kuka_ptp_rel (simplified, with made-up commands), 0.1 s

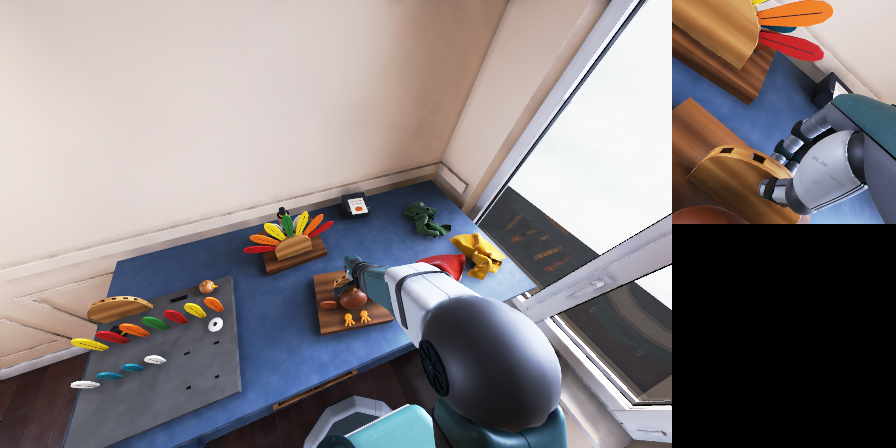R joints -81 38 111 -7 1, 136 567 141, 0 2 -100, 17 99 1, 10, tips 16 34 125, 22 59 125, 4 60 125. Torso joints 667. Base. Head 70 50. Camera -34 246 855, 22 60 -77, 94 -34 0

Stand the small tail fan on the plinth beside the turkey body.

PTP_REL {A1 0.02, A2 0.08, A3 -0.08, A4 0.01, A5 -0.02}
GRIP(0.0)
